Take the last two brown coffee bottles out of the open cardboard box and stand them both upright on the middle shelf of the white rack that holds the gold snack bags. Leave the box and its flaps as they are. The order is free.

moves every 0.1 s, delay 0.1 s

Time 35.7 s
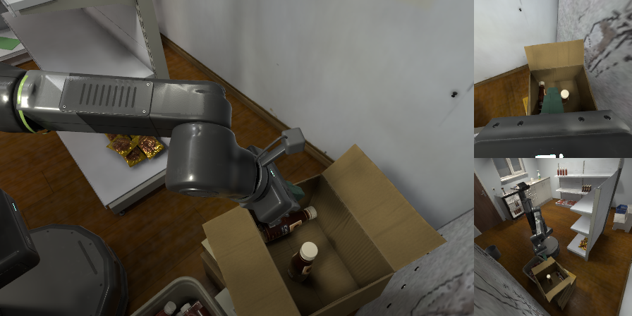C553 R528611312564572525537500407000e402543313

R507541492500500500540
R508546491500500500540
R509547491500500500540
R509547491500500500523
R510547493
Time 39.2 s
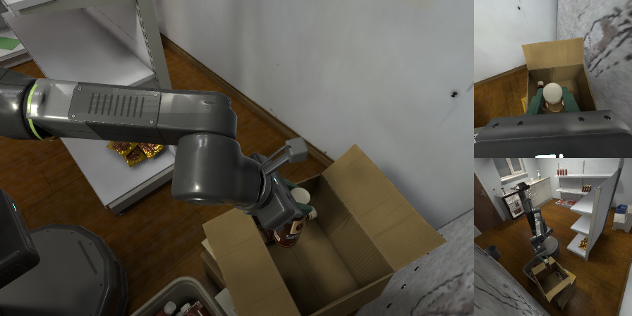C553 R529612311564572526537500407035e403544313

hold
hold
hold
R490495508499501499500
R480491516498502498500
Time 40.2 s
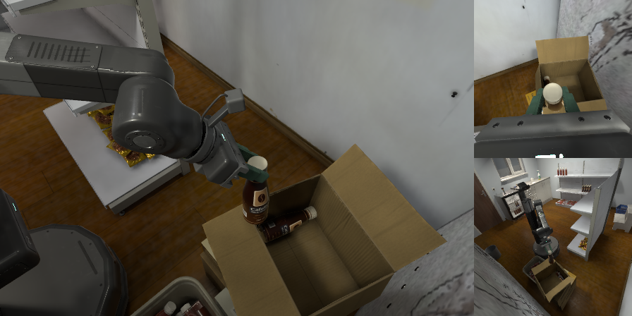C553 R509607326568572517533492406035e385531320

R455500529497500500500
R455501528498499500500
R454501529498498500500
R454501529498498500500
R454500529498497500500
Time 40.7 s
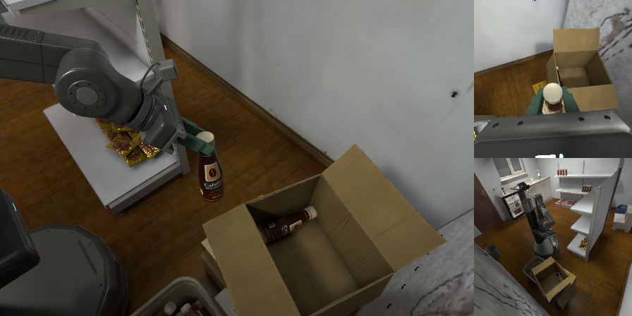C553 R484608342568572514534487407035e365522324

R454501528499497500500
R454501528499497500500
R454501528499496501500
R453501528500495501500
R453502528500496500500
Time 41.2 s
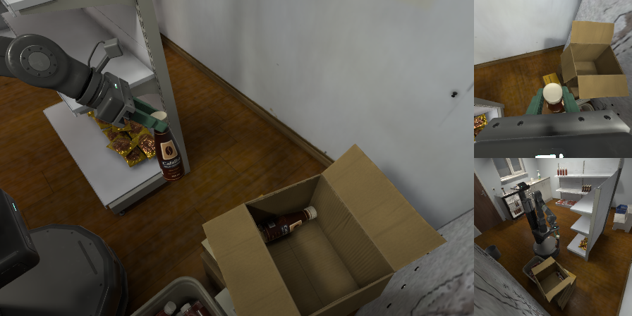C553 R458609357566573517540485410035e347518322

R453502528499496500500
R454502528500496501500
R454502527500496501500
R454503527500496501500
R454503527500496501500
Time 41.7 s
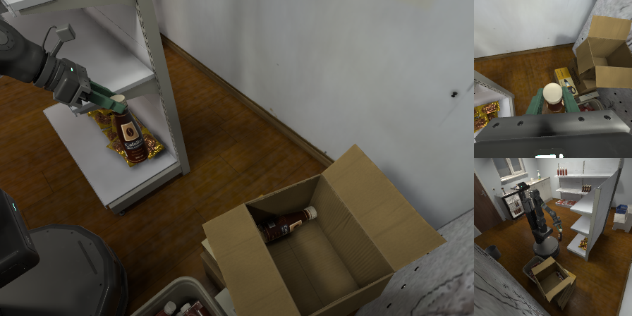C553 R432610372565573521546484413035e334516316

R453504527500496501500
R453504526501496501500
R454504526501496501500
R454504526501496501500
R453504526501496501500
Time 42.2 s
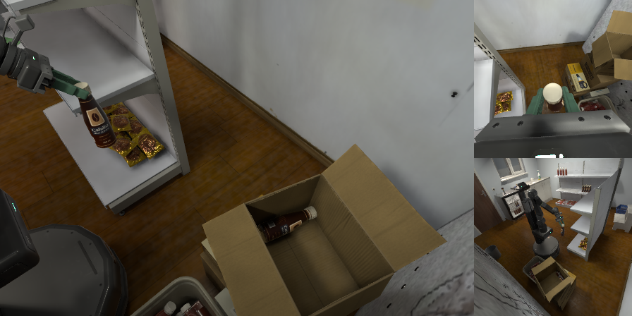C553 R405613387562574526552485416035e329516310

R453505526501496501500
R453505526501496501500
R452505526502496502500
R452504526502496503500
R453504527502496503500
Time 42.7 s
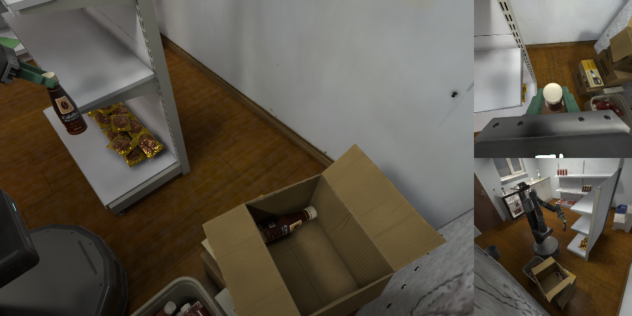C553 R378615400559574533559489420035e331516310

R454504529502497503500
R455504530502497503500
R457503533503497502500
R461502537504497501500
R471502543505497501500
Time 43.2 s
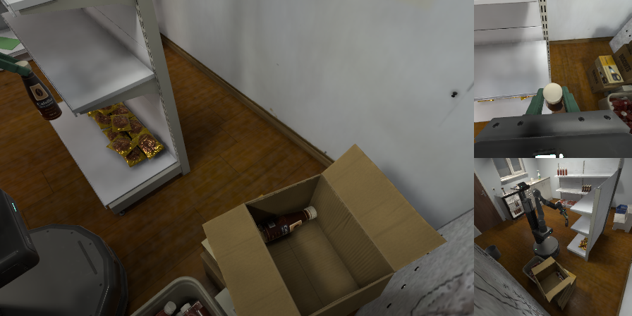C553 R353618417554574540564495423035e329517322

R484502547505498501500
R507502545503499500500
R526502540
R533502533
R531502525
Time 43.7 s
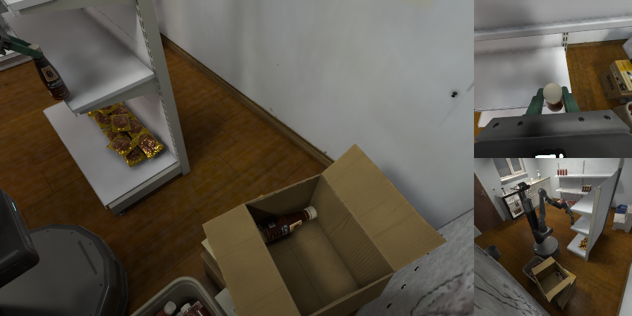C553 R354619440552572545566500425035e326520341

R523502516
R514503510
R508505505
R505507502
R502504500501500500500
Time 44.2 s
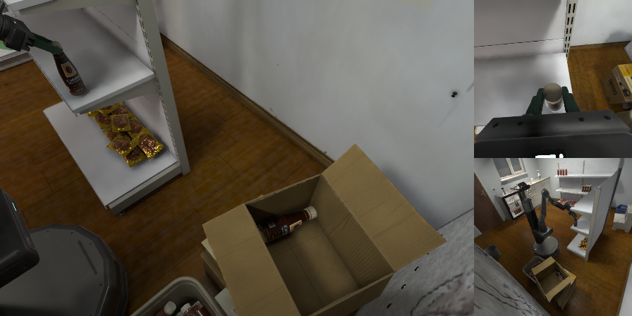C553 R362622448552572545566500425035e329523350

hold
hold
R501500500500500500529
hold
hold
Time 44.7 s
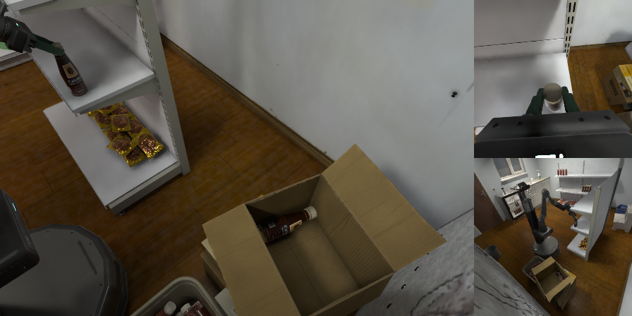C553 R362623448552572546566500425035e329523351

hold
hold
R500500499
hold
hold
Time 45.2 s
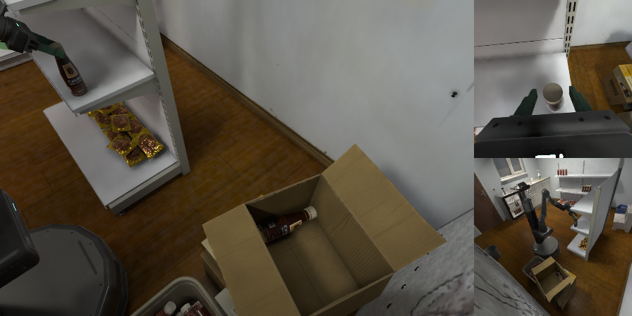C553 R362623448552572546566500425064e329523351

hold
hold
R501499499
R502499498
hold
hold
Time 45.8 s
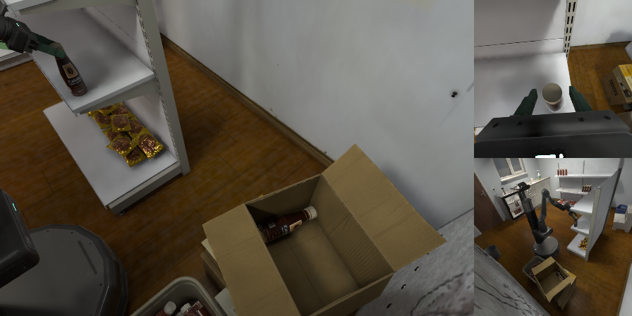C553 R363623448552572546566500425064e329523351

hold
R491498491
R481497482
R474496472
R473497465501502501500
R485498456502508501500
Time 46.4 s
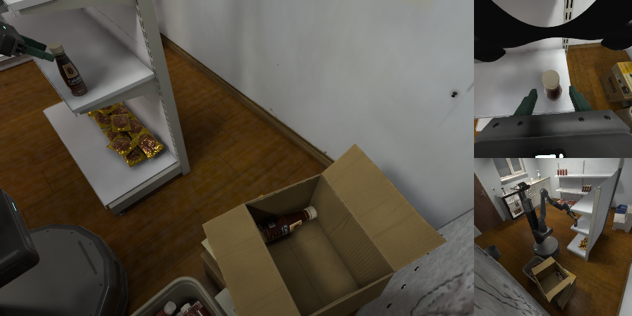C553 R356622440553572546566500425064e327521345

R500499449503512502500
R514500449505515502500
R523500451505517502500
R528501456505518502500
R530501460506518501514
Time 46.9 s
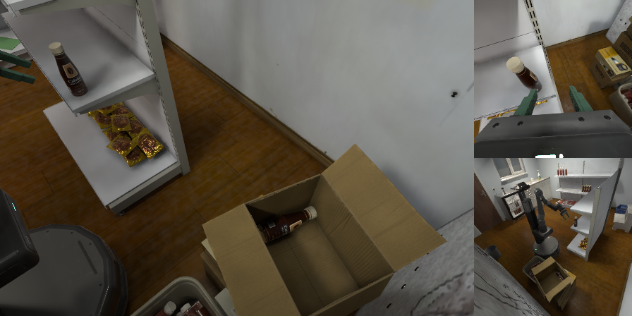C553 R357622414560570538547508412064e328517328

R532501465506518500500
R534500469506518500500
R534501472505518500500
R535501473505518500500
R536500475506518500500
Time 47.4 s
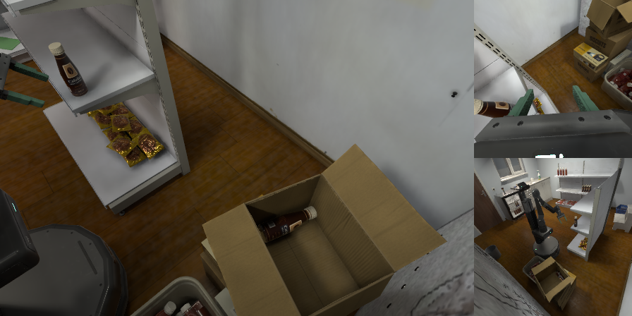C553 R375622396570568524515519403078e331517320

R536500476506517500500
R536501477506517500500
R537501478506518500500
R537501479506518500500
R537501479506518499500
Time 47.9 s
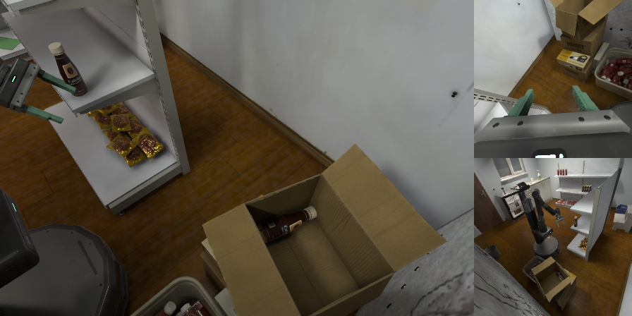C553 R396623383574567507482530407078e333517321

R538501479506517499500
R539502480506517500500
R539502480507517500500
R539502480507517500500
R539502481507517500500
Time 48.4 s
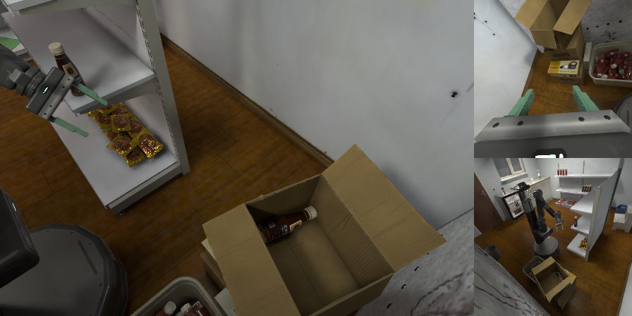C553 R419624370573567489450542424078e341518329

R540502481507517500500
R540503481508517499500
R540503481508517499500
R540504481508516500500
R540504481509516500500
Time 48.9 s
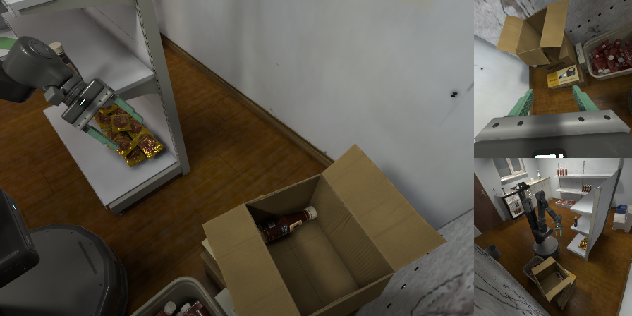C553 R439626361568570477431550449078e351520333

R539504481509516499500
R539505482509516499500
R539505482510516500500
R539505482510515500500
R538505483510515499500
